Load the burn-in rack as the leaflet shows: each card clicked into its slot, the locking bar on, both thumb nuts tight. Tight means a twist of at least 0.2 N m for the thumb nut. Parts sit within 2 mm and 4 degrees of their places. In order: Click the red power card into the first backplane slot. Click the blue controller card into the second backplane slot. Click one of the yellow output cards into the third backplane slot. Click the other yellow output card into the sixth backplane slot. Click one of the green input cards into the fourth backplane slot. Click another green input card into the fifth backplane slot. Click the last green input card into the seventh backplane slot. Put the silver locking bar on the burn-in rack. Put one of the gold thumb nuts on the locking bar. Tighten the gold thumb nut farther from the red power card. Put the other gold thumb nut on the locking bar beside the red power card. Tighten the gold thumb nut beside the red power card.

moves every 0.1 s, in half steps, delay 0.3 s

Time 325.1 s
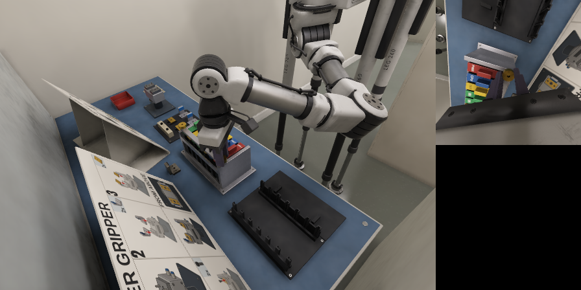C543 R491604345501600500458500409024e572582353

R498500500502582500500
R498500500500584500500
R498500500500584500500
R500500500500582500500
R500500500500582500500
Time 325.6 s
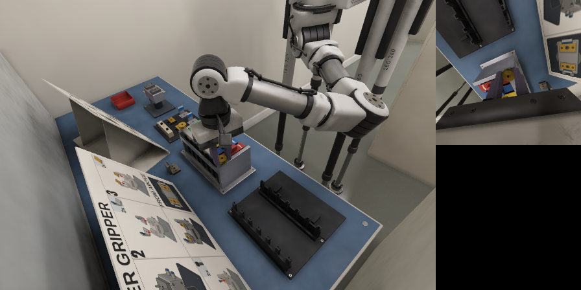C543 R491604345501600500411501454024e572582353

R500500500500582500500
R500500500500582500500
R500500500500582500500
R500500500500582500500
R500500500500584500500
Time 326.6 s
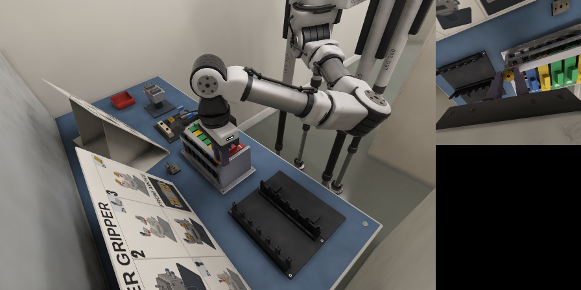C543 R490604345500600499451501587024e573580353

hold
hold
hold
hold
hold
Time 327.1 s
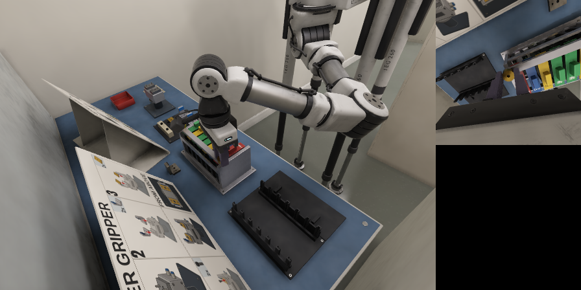C543 R490604345500600499455501589024e572582353

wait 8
R500500500500500500495
hold
R500500500500500500495
hold
R500500500500500500495
hold
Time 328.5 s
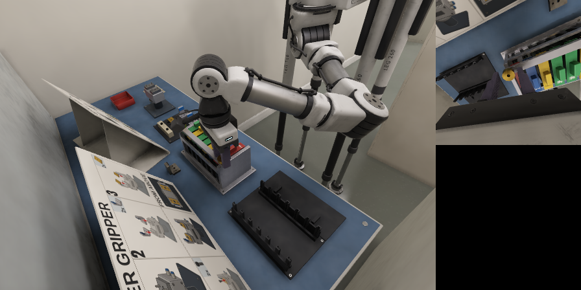C543 R490604345500600499454501589038e572582353

R500500500500500500495
hold
R500500500500500500495
hold
R500500500500500500495
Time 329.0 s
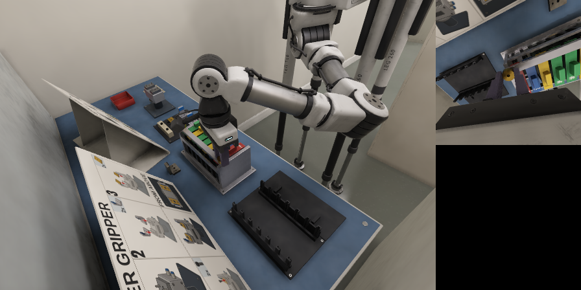C543 R490604345500600499454501589024e572582353

R500500500500500500504
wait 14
R500500500500500500514
hold
hold
hold
hold
hold
hold
hold
hold
hold
hold
hold
hold
hold
R500500500500486500500
R500500500500462500500
R500500500500444500500
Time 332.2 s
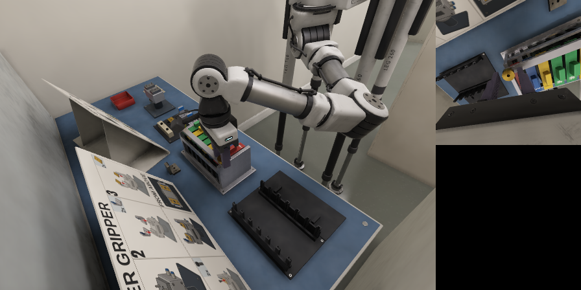C543 R490604345500600499454501589038e572582353

R500500500500436500500
R500500500500436500500
R500500500500436500500
R500500500500436500500
R500500500500436500500
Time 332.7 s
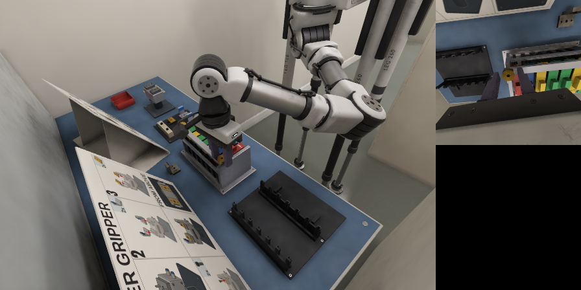C543 R490604345500600500431501572038e572584353

R500500500500436500500
R502500500500436500500
R502500500500436500500
R500500500500436500500
R500500500500436500500
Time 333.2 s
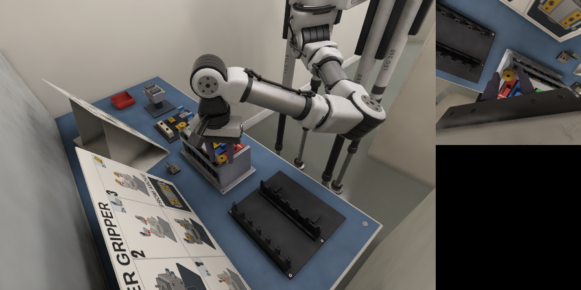C543 R490604345500600500401500516038e571584353

R500500500500436500500
R500500500500436500500
R500500500500436500500
R500500502500436500500
R500500500500436500500
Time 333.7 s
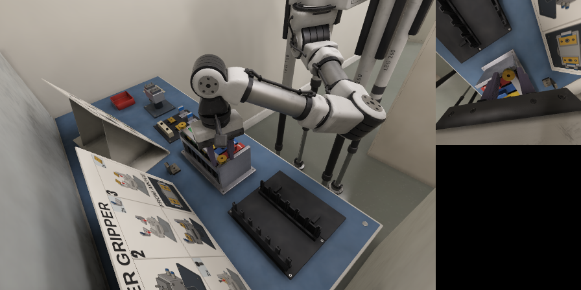C543 R491604345500600500409500459038e572584353

R500500500500438500500
R500500500500438500500
R500500500500436500500
R500500500500436500500
R500500500500436500500
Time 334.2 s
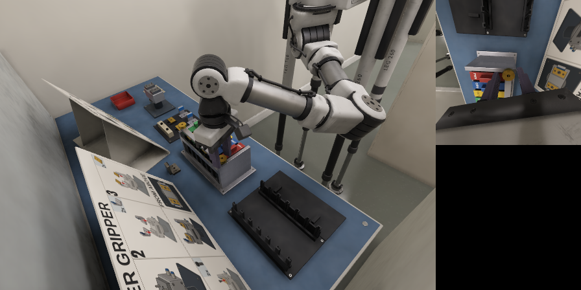C543 R491604345500600500446500416038e572584353

R500500500500436500500
R500500500500436500500
R500500500500436500500
R498500500500436500500
R498500500500450500500
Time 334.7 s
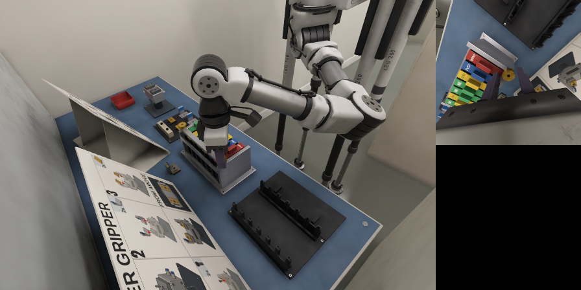C543 R490604345500600500501500400038e572584353

R500500500500476500500
R502500500500494500500
hold
hold
hold
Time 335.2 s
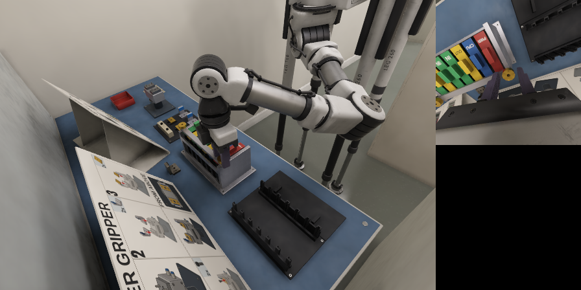C543 R490604345500600500546500411038e571584353

hold
hold
R500500500500500500495
hold
R500500500500500500495
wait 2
R500500500500500500495
hold
R500500500500500500495
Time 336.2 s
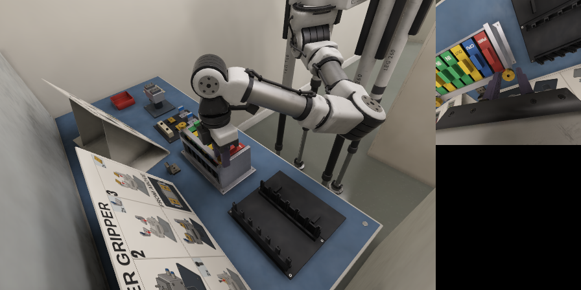C543 R490604345500600500546500411033e572584353

hold
R500500500500500500495
hold
R500500500500500500495
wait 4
R500500500500500500495
hold
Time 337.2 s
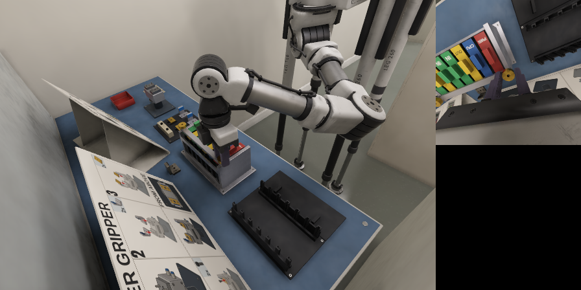C543 R490604345500600500546500411027e572584353

R500500500500500500495
R500500500500500500504
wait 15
R500500500500506500500
R500500500500520500500
R500500500500528500500
R500500500500532500500
R500500500500532500500
R500500500500532500500
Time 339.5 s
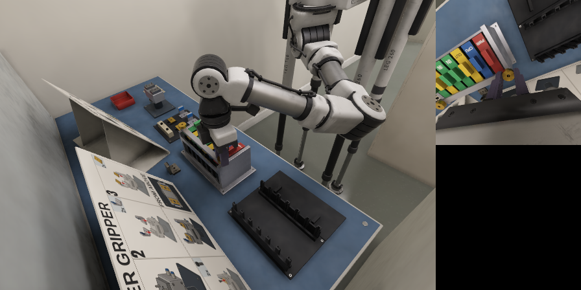C543 R490604345500600500537500407024e572584353

R500500500500532500500
R500500500500532500500
R500500500500532500500
R500500500500532500500
R500500500500532500500
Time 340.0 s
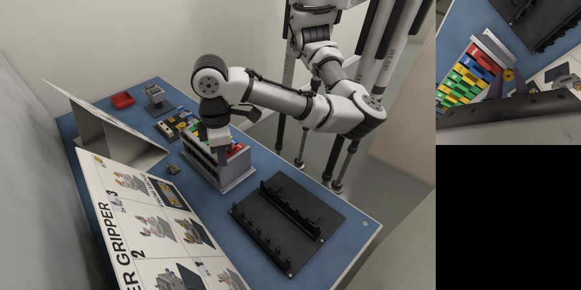C543 R490604345500600500509500400024e572583353

R500500500500532500500
R500500500500532500500
R500500500500532500500
R498500500500532500500
R498500500500532498500
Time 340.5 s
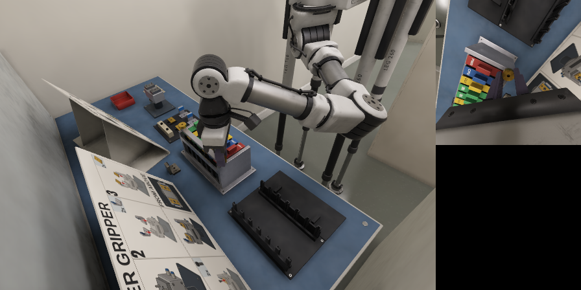C543 R490604345500600500480500402024e572583353

R500500500500532500500
R500500500500530500500
R500500500500524500500
hold
hold
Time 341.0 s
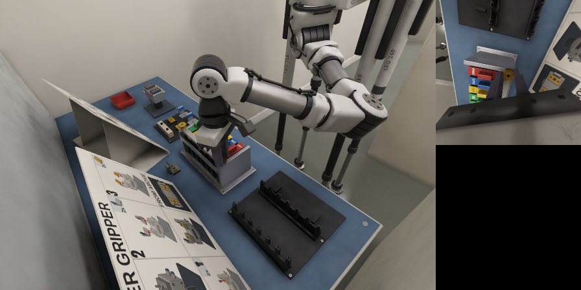C543 R491604345500600500453500412024e572583353

hold
R500500500500518500500
R498500500500546500500
R498500500500568500500
R498500500500576500500
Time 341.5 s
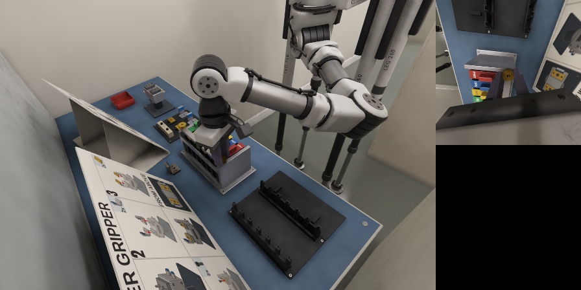C543 R491604345500600500445500416024e572583353

R500500500500578500500
R500500500500578500500
R500500500500576500500
R500500500500576500500
R500500500500578500500
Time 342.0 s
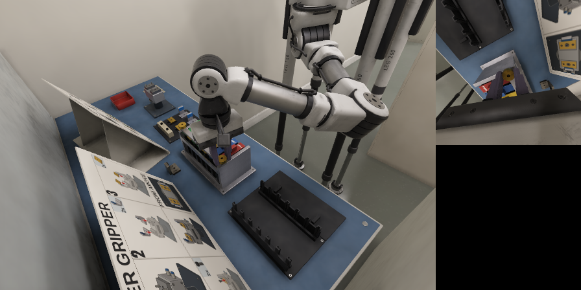C543 R491604345500600500407500464024e572582353

R500500500500578500500
R500500500500576500500
R500500500500576500500
R500500500500578500500
R500500500500578498500
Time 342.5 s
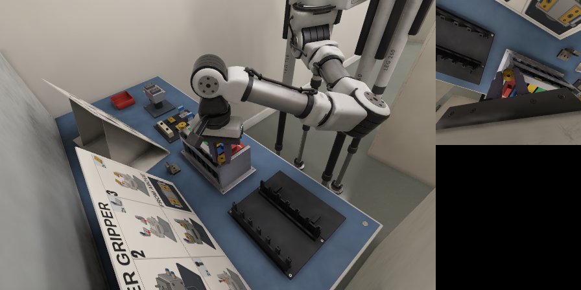C543 R490604345500600500403500526024e573581353

R500500500500576498500
R500500500500560500500
R500500500500530500500
R500500500500508500500
hold
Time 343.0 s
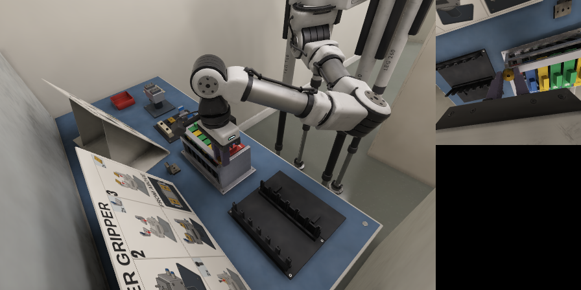C543 R490604345500600500448500585024e573581353

hold
R500500500500500500515
R500500500500500500514
hold
hold
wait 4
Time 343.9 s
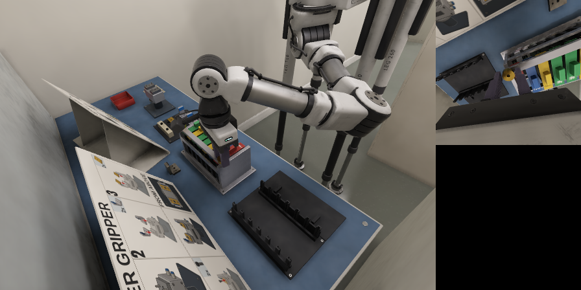C543 R490604345500600500454500589036e573581353

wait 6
R500500500500486500500
R500500500500462500500
R500500500500444500500
R500500500500436500500
R500500500500436500500
R500500500500436500500
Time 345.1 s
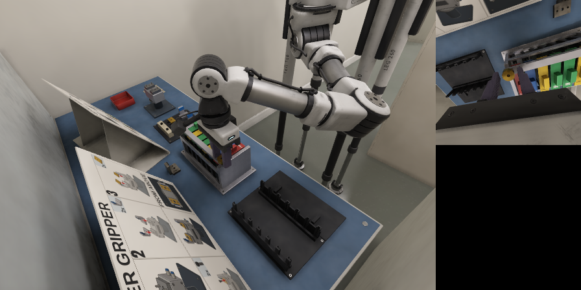C543 R490604345500600500439500580038e573581353

R500500500500436500500
R500500500500436500500
R500500500500436500500
R500500500500436500500
R500500500500436500500
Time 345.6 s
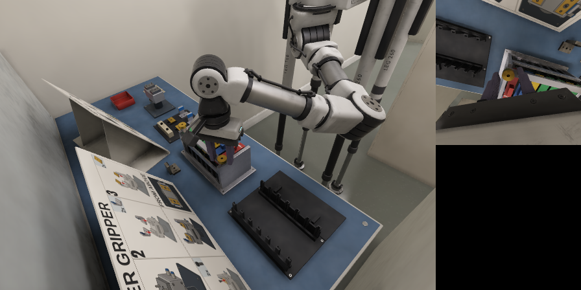C543 R490604345500600500406500533038e572584353

R502500500500436500500
R502500500500436500500
R500500502500436500500
R498500502500436500500
R500500500498436500500
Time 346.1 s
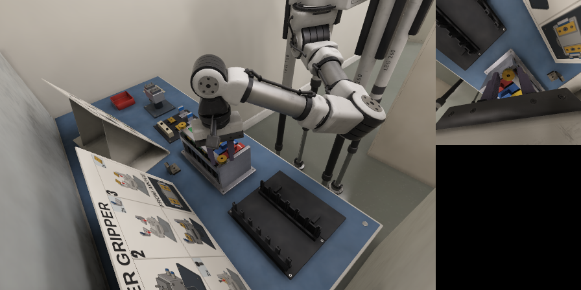C543 R491604345500600500403500475038e572584353

R500500498500436500500
R500500500500436500500
R500500500500438500500
R500500500500438500500
R502500498500436500500
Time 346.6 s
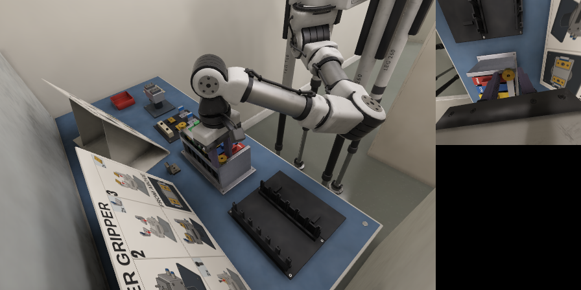C543 R490604345500600500433500426038e572584353

R500500500500436500500
R500500500500436500500
R500500500500436500500
R500500500500436500500
R500500500500436500500
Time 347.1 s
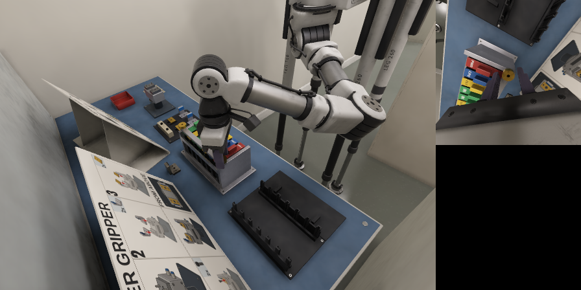C543 R490604345500600500484500401038e572584353

R498500500500436500500
R500500500500450500500
R500500502500476500500
R500500502500494500500
R500500500
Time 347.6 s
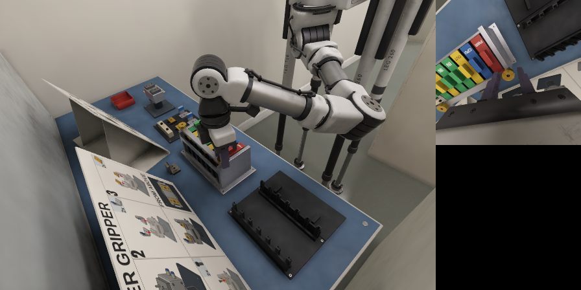C543 R490604345500600500536500407038e572584353

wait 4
R500500500500500500495
hold
R500500500500500500495
hold
R500500500500500500495
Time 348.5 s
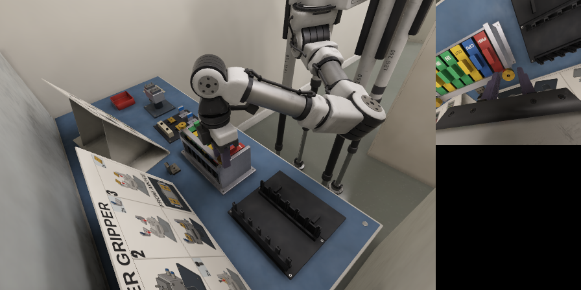C543 R490604345500600500546500411038e572584353

hold
R500500500500500500495
R500500500500500500495
R500500500500500500495
hold
R500500500500500500495
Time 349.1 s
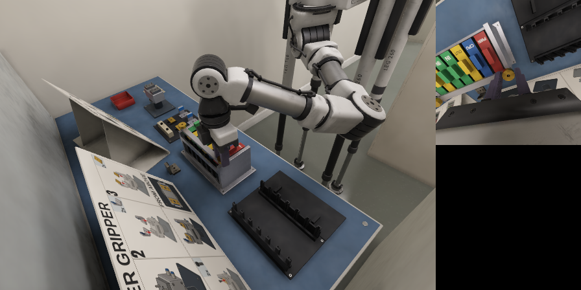C543 R490604345500600500546500411028e572584353

R500500500500500500495
hold
R500500500500500500495
hold
R500500500500500500504
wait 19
R500500500500518500500
R500500500500550500500
R500500500500574500500
R500500500500582500500
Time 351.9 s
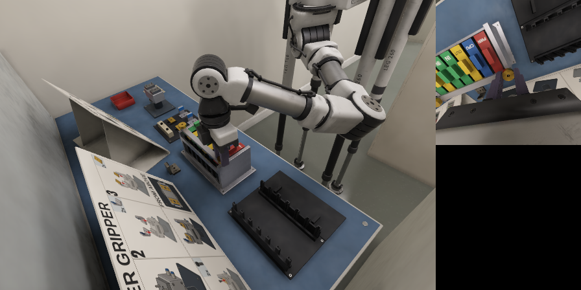C543 R490604345500600500546500411024e572584353

R500500500500582500500
R500500500500582500500
R500500500500582500500
R500500500500582500500
R500500500500582498500
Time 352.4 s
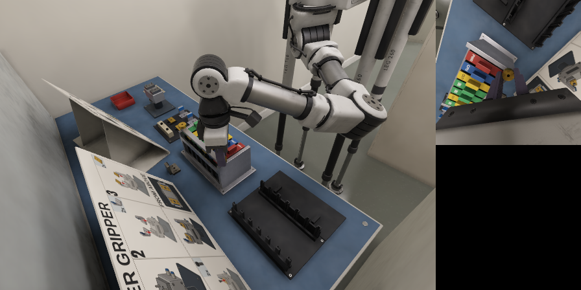C543 R490604345500600500487500401024e572583353

R500500500500582498500
R500500500500582500500
R500500500500582500500
R500500500500584500500
R500500500500584500500
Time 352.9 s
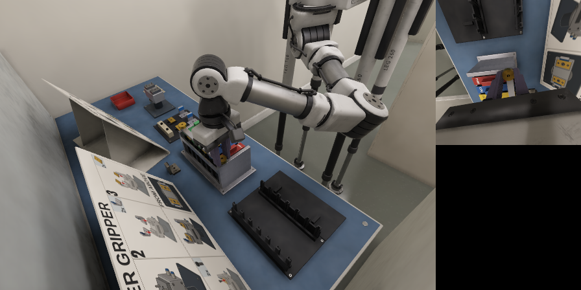C543 R490604345500600500423500436024e572582353

R500500500500582500500
R500500500500582500500
R500500500500582498500
R500500500500582498500
R500500500500584500500
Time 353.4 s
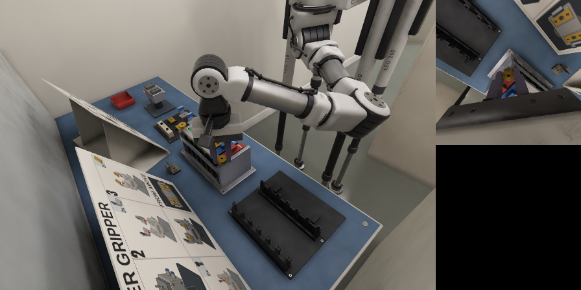C543 R490604345500600499400500505024e573582353

R500500500500584500500
R500500500500582500500
R500500500500564500500
R500500500500534500500
hold
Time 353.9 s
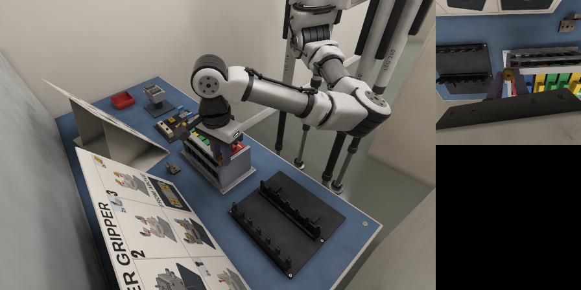C543 R490604345500600499430500572024e573581353

hold
R500500500500500500515
R500500500500500500514
hold
hold
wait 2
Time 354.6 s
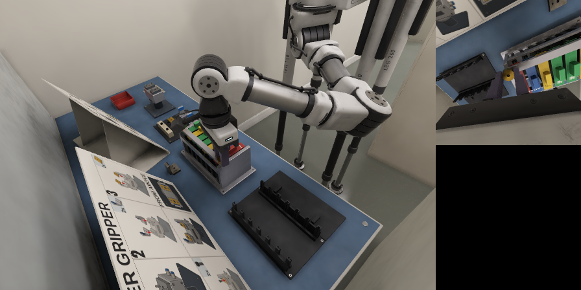C543 R490604345500600499454500589024e573581353

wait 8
R500500500500486500500
R500500500500462500500
R500500500500444500500
R500500500500436500500
R500500500500436500500
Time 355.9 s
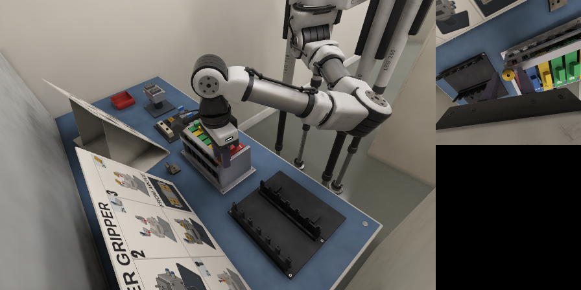C543 R490604345500600499451500587038e573581353

R500500500500436500500
R500500500500436500500
R500500500500436500500
R500500500500436500500
R500500500500436500500
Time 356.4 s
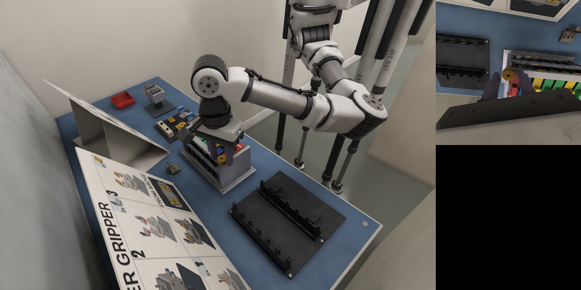C543 R491604345500600500413500549038e572583353

R500500500500436500500
R500500500500436500500
R500500500500436500500
R500500500500436500500
R500500500500436500500
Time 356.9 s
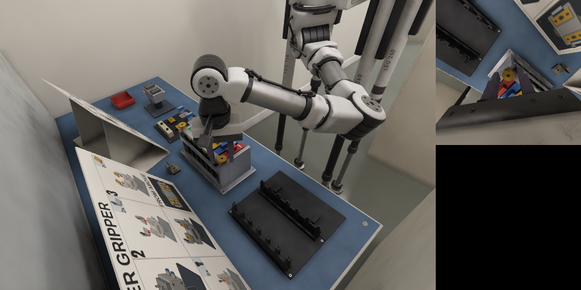C543 R490604345500600500400500493038e572584353

R500500500500436500500
R500500500500436500500
R502500502500436500500
R502500500500438500500
R500500500500438500500
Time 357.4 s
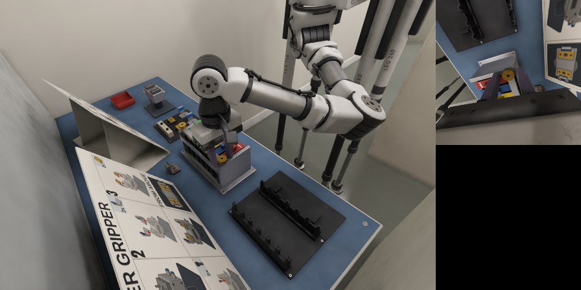C543 R490604345500600500421500439038e572584353

R498500500500436500500
R498500500500436500500
R500500498500436500500
R502500500500436500500
R502500500500436500500
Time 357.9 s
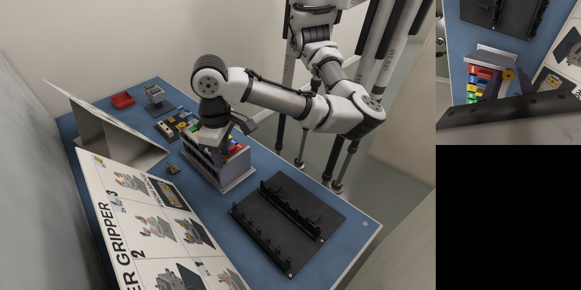C543 R490604345500600500467500406038e572584353

R500500500500436500500
R498500500500436500500
R500500500500450500500
R500500500500474500500
hold
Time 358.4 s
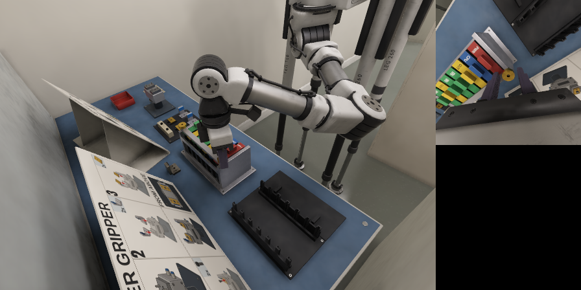C543 R491604345500600500519500402038e572584353

R500500500
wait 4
R500500500500500500495
hold
R500500500500500500495
hold
R500500500500500500495
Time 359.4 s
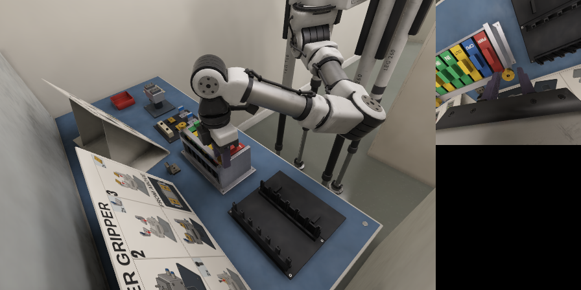C543 R490604345500600500546500411038e572584353

hold
R500500500500500500495
R500500500500500500495
hold
R500500500500500500495
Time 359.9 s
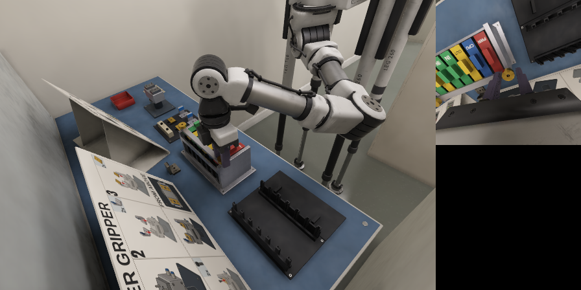C543 R490604345500600500546500411028e572584353

hold
R500500500500500500495
hold
hold
R500500500500500500495
hold
R500500500500500500504
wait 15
R500500500500518500500
R500500500500550500500
R500500498500574500500
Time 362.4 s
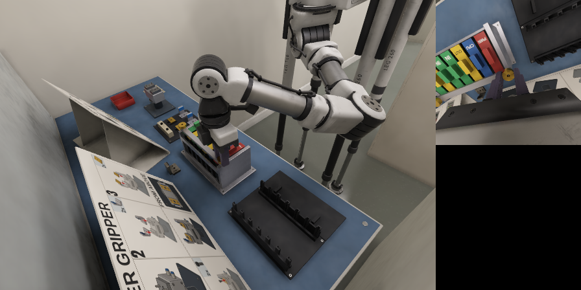C543 R490604345500600500546500411024e572584353

R500500498500582500500
R500500500500584500500
R500500500500584500500
R500500500500572500500
R500500500500550500500
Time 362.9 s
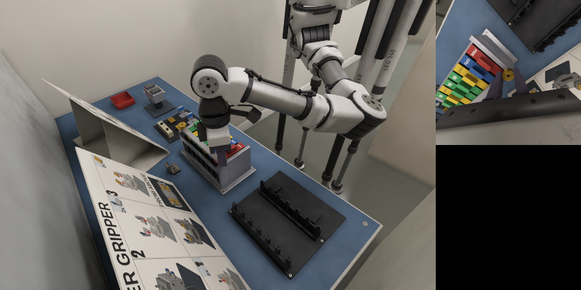C543 R490604345500600500503500400024e572583353

R500500500500534500500
R500500500500530500500
R500500500498530500500
R500500500498528500500
R500500500500528500500
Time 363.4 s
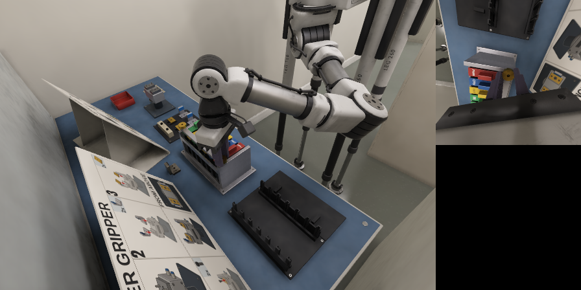C543 R491604345500600500453500412024e572583353

R500500500500530500500
R500500500500530500500
R500500500500490500500
hold
R500500500500486500500
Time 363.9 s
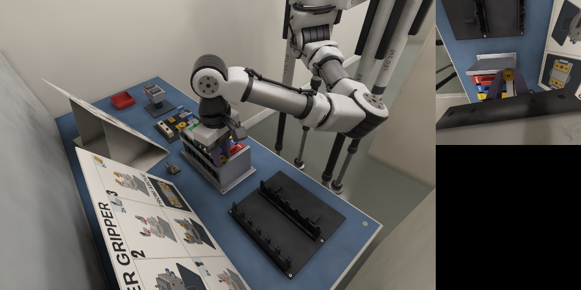C543 R491604345500600499431500428024e572582353

hold
hold
R500500500500500500515
R500500500500500500514
hold
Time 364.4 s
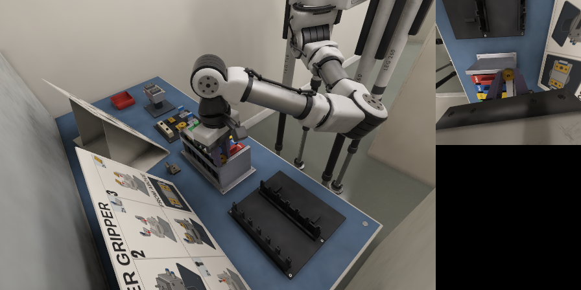C543 R490604345500600499434500425024e572583353

hold
hold
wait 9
R500500500500488500500
R500500500500462500500
R500500500500442500500
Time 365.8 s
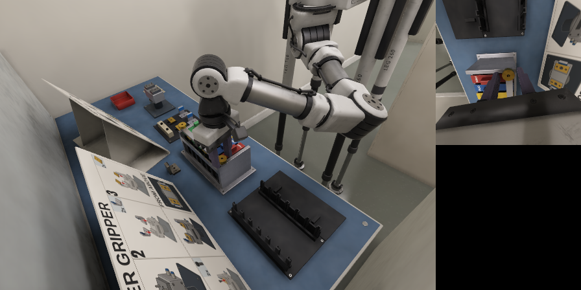C543 R490604345500600499434500425038e572583353

R500500500500436500500
R500500500500436500500
R500500500500436500500
R500500500500450500500
R500500500500476500500
